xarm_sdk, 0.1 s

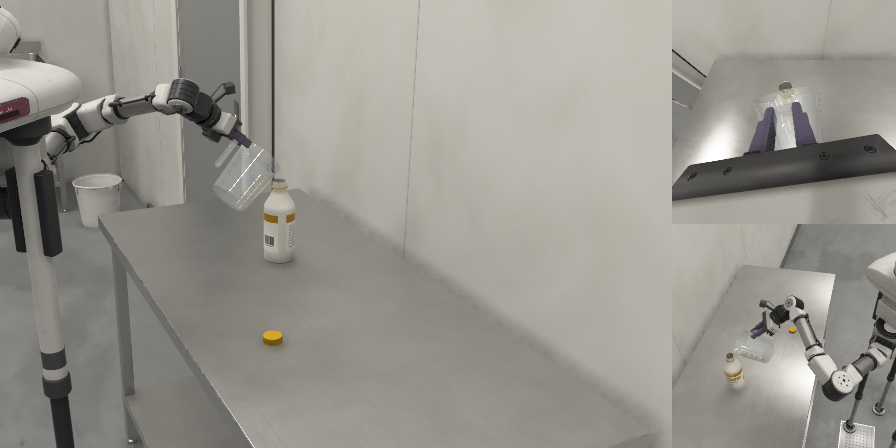R 699 -335 359, 70 -35 -62, -45 -89 1, 22. Camera -1137 -1161 899, 89 28 -35, 31 -95 3
arm.set_servo_cartesian([699.3, -335.1, 359.4, 179.4, -51.4, -26.1])
arm.set_gripper_position(169)

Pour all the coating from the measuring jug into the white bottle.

arm.set_servo_cartesian([696.9, -332.9, 357.3, 179.2, -52.0, -25.9])
arm.set_gripper_position(1)
